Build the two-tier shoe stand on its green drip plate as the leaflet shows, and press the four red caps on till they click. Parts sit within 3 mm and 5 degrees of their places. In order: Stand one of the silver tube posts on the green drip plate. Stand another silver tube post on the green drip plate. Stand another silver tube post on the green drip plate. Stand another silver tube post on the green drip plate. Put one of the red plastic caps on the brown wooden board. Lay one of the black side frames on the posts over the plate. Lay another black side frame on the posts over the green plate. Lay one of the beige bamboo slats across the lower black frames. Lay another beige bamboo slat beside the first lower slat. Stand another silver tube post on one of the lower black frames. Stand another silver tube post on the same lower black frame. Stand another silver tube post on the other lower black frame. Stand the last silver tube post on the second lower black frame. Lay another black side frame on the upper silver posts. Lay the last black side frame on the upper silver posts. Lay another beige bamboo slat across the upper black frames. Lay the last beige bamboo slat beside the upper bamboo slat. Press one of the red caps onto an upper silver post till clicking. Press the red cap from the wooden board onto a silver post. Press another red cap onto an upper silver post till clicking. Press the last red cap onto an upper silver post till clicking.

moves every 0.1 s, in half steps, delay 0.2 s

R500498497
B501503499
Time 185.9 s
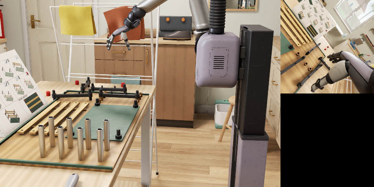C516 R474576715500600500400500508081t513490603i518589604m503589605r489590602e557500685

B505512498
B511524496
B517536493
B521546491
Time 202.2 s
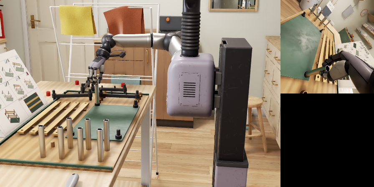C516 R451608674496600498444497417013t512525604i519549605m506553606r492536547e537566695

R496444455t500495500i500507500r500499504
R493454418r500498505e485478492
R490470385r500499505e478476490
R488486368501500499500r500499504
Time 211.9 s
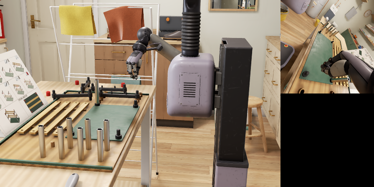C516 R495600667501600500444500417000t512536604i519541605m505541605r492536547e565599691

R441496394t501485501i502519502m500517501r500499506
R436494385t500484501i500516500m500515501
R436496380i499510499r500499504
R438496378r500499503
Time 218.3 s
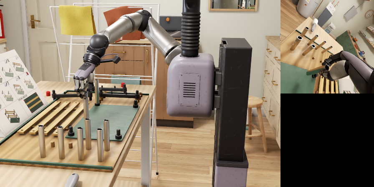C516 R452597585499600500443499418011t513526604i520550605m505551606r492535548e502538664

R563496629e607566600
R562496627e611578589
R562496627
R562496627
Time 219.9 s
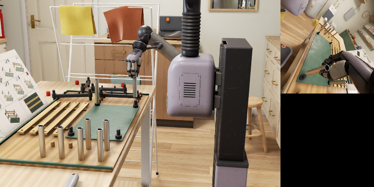C516 R495599666499600499443499418011t513526604i520550605m505551606r492536547e563599692

hold
hold
hold
hold
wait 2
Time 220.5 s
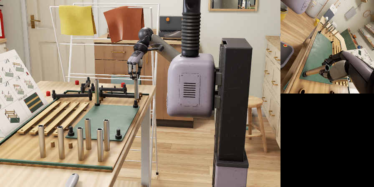C516 R495600667500600500443500418011t513526604i520550605m505551606r492536547e564602691

hold
hold
R497500497
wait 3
R499502499501500504500
R499504499501500507500
R499506499
R499508499
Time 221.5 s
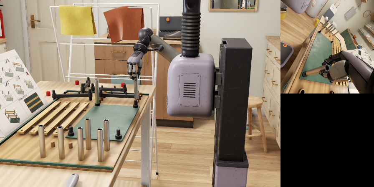C516 R495601667499600500443499418011t513526604i520550605m505551606r492536547e564602691

R499510499
R500514497
R500518497
R500522497
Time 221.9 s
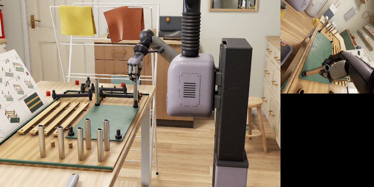C516 R495603667497600500443498418011t513526604i520550605m505551606r492536547e566604690

R499524499
R499524499t502511497m500493497r500501500
R499518499
hold
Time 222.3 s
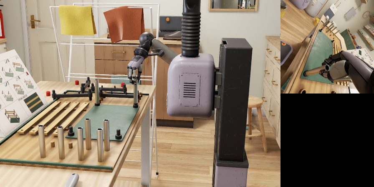C516 R495606667497600500443498418011t513526604i520550605m505551606r492536547e567605689

hold
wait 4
R499498499t500506498i499497499m500497498
Rt499500500i500499500m500499500
R499496499t500499500i500502500m500502500
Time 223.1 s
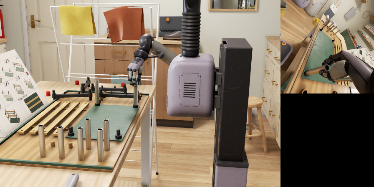C516 R495608667497600500443498418011t514526604i520550605m506550605r492537547e568606688

R500492497t500498500i500503500m500503500
R497472494t500497500i500504500m500504500
R494452487500498500500t500493500i500508500m500508500r500499502
R474444459500496500500t500496500r500499504
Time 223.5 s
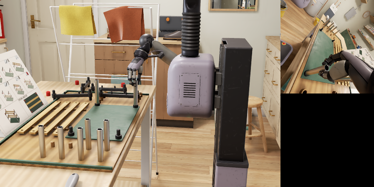C516 R495607667497600500443498418017t513523605i520553605m506554606r492537547e567605688

R454452428500494500500r500499504
R437470398500492500500m500501500r500499505
R429486383499492499500r500499504
R426498378499492499500r500499504
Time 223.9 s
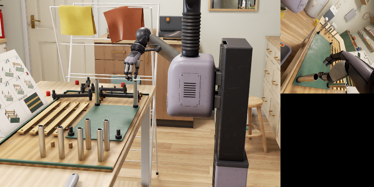C516 R490599660497600501445499416028t513519605i520559605m506560606r492535551e563598692

R428504376499492499500
R434506374500492500500
R441506370499490501500
R450506365499490501500
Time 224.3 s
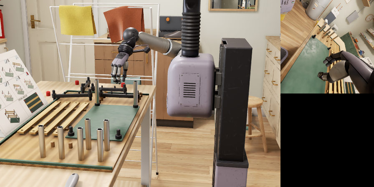C516 R478598640498600501449500414028t513519605i520560605m506560606r492534555e551579697

R457506363499490501500
R463506361497492500500
R467506360499492499500e390414430
R468504358497492500500e391426418
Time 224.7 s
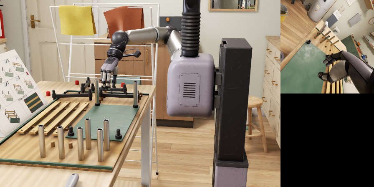C516 R470599618498600501454500411028t513519605i520560605m506560606r492534555e534558692

R470506357499490501500e392438409
R471506358499490501500e400448399
R471506358500490500500e406460391
R471504358499492499500
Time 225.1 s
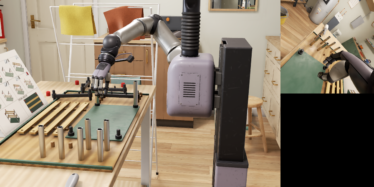C516 R464600595499600501459500409028t513519605i520560605m506560606r492534555e515544679

R468504358497492500500
R471506361497492500500
R474508370499492501500
R479518400499494501500
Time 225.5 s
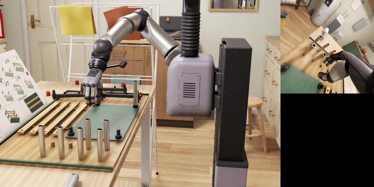C516 R459601572500600501463501407028t513519605i520560605m506560606r492534555e500538660

R486528434499496501500
R492524467
hold
hold
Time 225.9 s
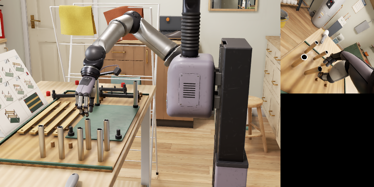C516 R456605556500600501467501406028t513519605i520560605m506560606r492534555e492538644

R501500499
hold
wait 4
R503498500
hold
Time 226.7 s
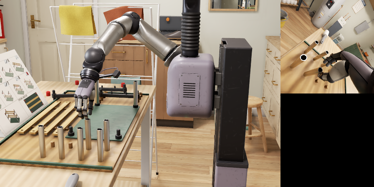C516 R455606555500600500467500406028t513519605i520560605m506560606r492534555e491539642

hold
R501500499
R501500499
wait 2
R501514499
R500528500
R501540501e485518498
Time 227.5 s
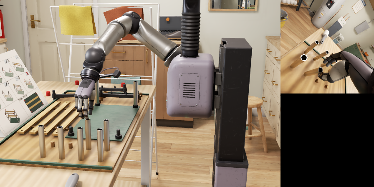C516 R455606556499600500467500406028t513519605i520560605m506560606r492534555e491538642

R501540501499500499500e486518499
R500528500
hold
hold
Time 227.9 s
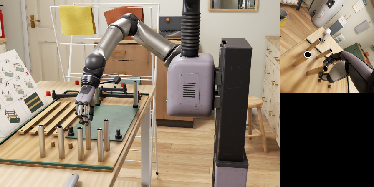C516 R455612556500600500467500406028t513519605i520560605m506560606r492534555e489541642

hold
Rt499505500i500495500m500495500
Ri500494500m500494500
Rt500505500i500494500m500494500
Rt500505500i500494500m500494500
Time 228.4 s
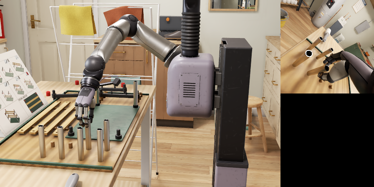C516 R455613556500600500467500406026t513520605i520559606m506559606r492534555e488541642

Rt500505500i500494500m500494500
Rt500500499i500494500m500498500
R501496499t500502499i499498499m499498499
R501478499t501508498i499498499m499496498
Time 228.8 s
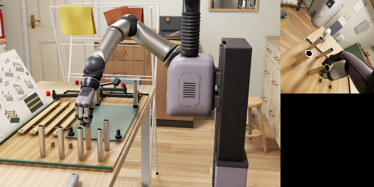C516 R455613556500600500467500406014t513525605i521550606m506552606r492534555e488541642

R501454499t501513497i499497499m500495498r500500497
R500434500t501514496i499495498m500494497
R497426506500498500500t501512497i499494498
R479436530500490500500r500500498
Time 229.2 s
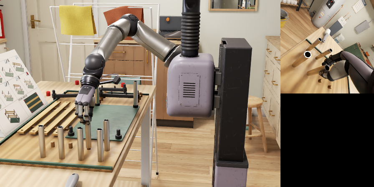C516 R455610556500600500467500406012t513526605i520550606m505551606r492534555e489540642

R458450557501482499500r500500498
R437470585501476499500r500500498
R427484599500472500500
R426492603500472500500r500500498
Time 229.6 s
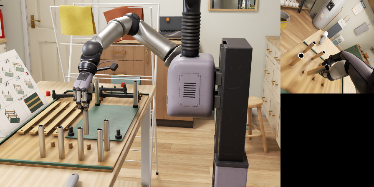C516 R453599560500600500471500404011t513526605i520550605m505551605r492534551e490541648

R430498596500472500500
R447510573500480500500
R467524547500486500500r500501498
R485522522
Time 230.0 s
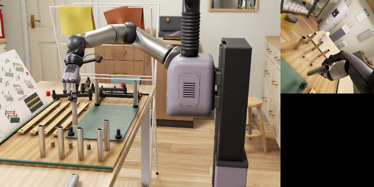C516 R439597578501600500488500401011t513526605i520550605m505551605r492534549e488553657

hold
hold
R501500499m500495498r500501499
hold
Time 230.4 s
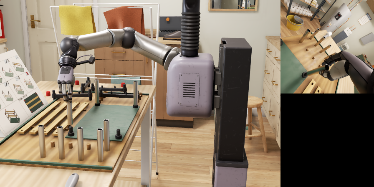C516 R436600583501600499493499400011t513526605i520550605m505551605r492535547e487556658

hold
hold
R501502499501500499500
R503506500500500497500
R503508500
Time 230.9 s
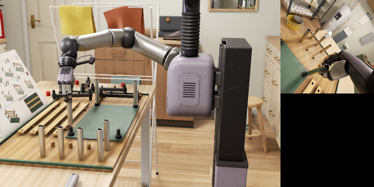C516 R436601583501600500493500400011t513526605i520550605m506551605r492536546e487556658

R503510500e497510503
R501510499e497512503
R501512499
R501518499
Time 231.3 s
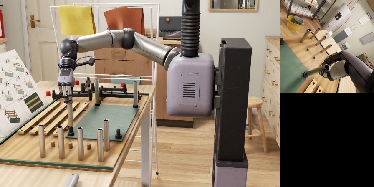C516 R436602583502600500493500400011t513526605i520550605m506551605r492536546e487557658

R501522499
R501526499
R501524499
R501516499
